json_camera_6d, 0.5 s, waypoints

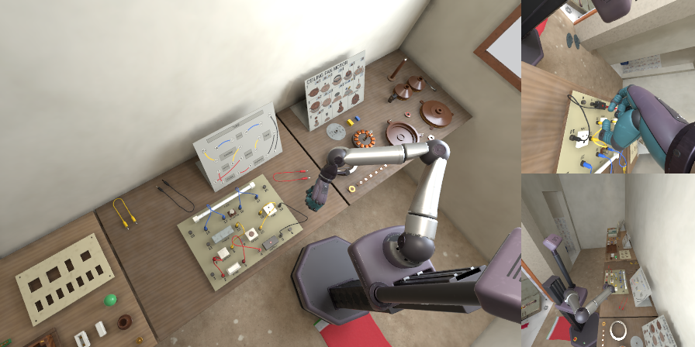R 200 122 1217, -59 37 72, 9 91 -40, 8, tips 18 30 107, 18 64 108, 6 43 75, -10 40 66, -21 39 60. Base. Camera 1323, 9 -40 -91
{"arm": {"position": [0.200, 0.122, 1.217], "rotation": [0.800, 0.172, 0.575, 0.087, 0.914, -0.396], "gripper": 0.008, "thumb": [0.018, 0.030, 0.107], "index": [0.018, 0.064, 0.108], "middle": [0.006, 0.043, 0.075], "ring": [-0.010, 0.040, 0.066], "little": [-0.021, 0.039, 0.060]}, "base": [0.000, 0.000, 0.000]}

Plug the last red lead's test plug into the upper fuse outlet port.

{"arm": {"position": [0.239, 0.023, 1.299], "rotation": [0.992, -0.108, 0.070, 0.127, 0.912, -0.391], "gripper": 0.009, "thumb": [0.017, 0.030, 0.106], "index": [0.017, 0.064, 0.107], "middle": [0.006, 0.043, 0.075], "ring": [-0.010, 0.040, 0.067], "little": [-0.021, 0.039, 0.060]}, "base": [0.000, 0.000, 0.000]}
